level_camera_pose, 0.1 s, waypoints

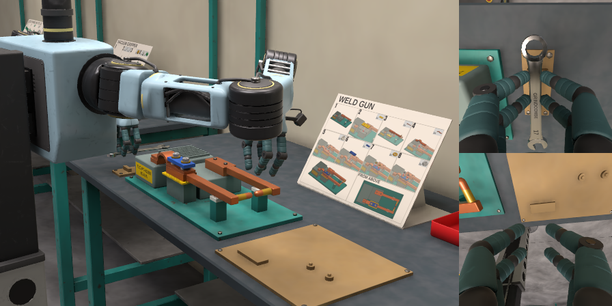R 72 413 1344, -16 98 -8, 46 0 -89, 25, tips 19 -21 131, 19 21 132, -19 20 131, -19 -20 131. L -319 548 1945, 2 100 -2, -54 3 84, 10, tips 19 12 130, 19 -14 131, -19 -14 131, -19 14 130. Base. Camera 611, 0 27 96, 100 -1 0
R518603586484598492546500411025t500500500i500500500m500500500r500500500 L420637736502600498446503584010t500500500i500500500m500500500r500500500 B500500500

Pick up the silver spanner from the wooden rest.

R518604586484598492545500411026r500501500 L420619731501600498455503589000t500482491i500528485m500527485r500474486
